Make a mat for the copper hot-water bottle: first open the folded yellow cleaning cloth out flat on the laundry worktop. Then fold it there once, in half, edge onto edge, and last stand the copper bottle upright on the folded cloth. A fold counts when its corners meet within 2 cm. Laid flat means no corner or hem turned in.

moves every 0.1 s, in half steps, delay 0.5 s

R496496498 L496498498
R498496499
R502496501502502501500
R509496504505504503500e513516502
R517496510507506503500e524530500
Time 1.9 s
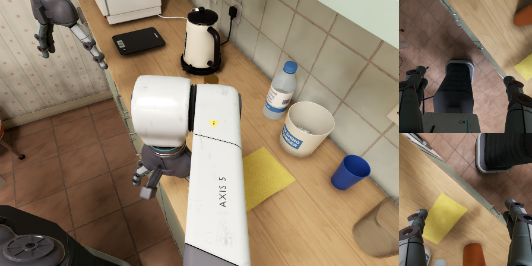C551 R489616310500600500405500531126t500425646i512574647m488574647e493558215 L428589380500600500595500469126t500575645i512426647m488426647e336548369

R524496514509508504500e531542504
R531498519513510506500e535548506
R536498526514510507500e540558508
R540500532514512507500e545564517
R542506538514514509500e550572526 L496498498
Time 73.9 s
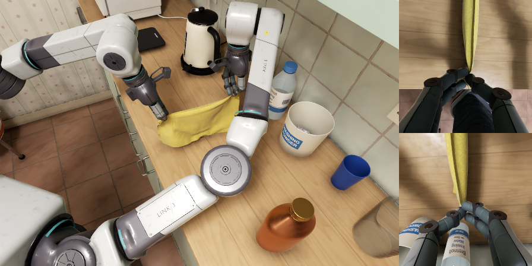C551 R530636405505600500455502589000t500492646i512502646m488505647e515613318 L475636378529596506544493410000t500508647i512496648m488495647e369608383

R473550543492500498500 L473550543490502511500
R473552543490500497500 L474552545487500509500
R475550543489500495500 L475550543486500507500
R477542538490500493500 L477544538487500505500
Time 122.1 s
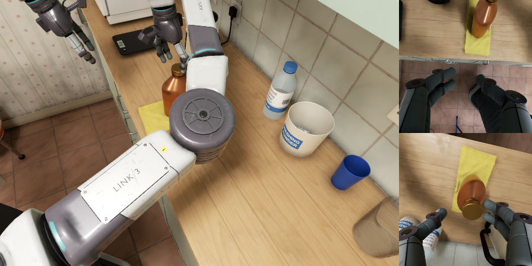C551 R483611403512599506435503576063t500459645i512539647m488539647e504576312 L426602402530594515545500411033t500526646i512476646m488476646e319574385

R476488435500500496500e515482463
R481490451500500496500e507480477
R486492469
hold
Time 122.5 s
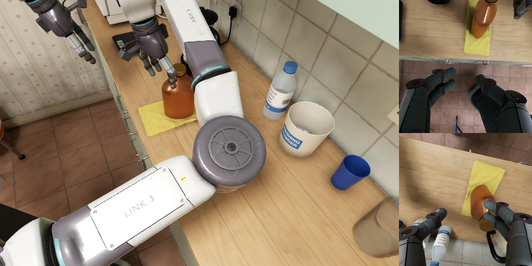C551 R477608383519598510435505576063t500459645i512539647m488539647e512576300 L427602402530594516545500411033t500526646i512476646m488476646e319574385

R497498496
hold
hold
hold
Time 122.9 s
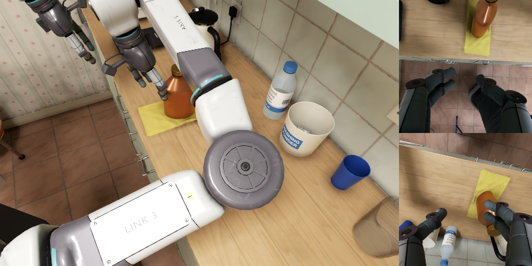C551 R473606373522597511435506576063t500459645i512539647m488539647e515573293 L427602402530594516545500411033t500526646i512476646m488476646e319573385

hold
hold
hold
hold
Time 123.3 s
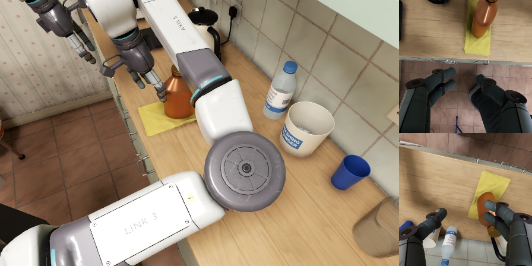C551 R473606373521597511435506576063t500459645i512539647m488539647e515573293 L427602402530594515545500411033t500526646i512476646m488476646e319574385

hold
hold
hold
hold
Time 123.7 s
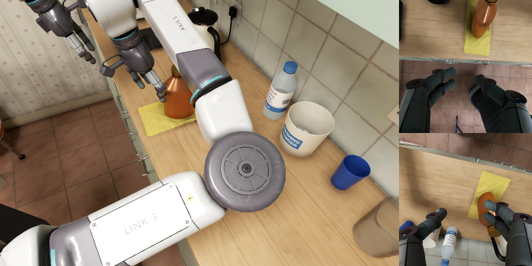C551 R473606372521597511435506576063t500459645i512539647m488539647e515573293 L427602402530594516545500411033t500526646i512476646m488476646e319574385

hold
hold
hold
hold
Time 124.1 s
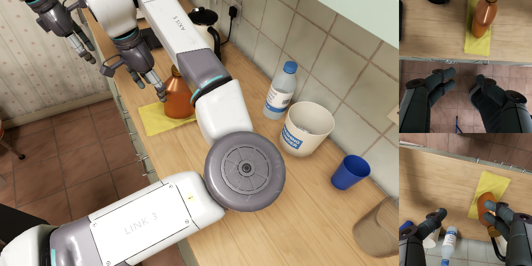C551 R473606372521597511435506576063t500459645i512539647m488539647e515573293 L427602402530594516545500411033t500526646i512476646m488476646e319574385

done
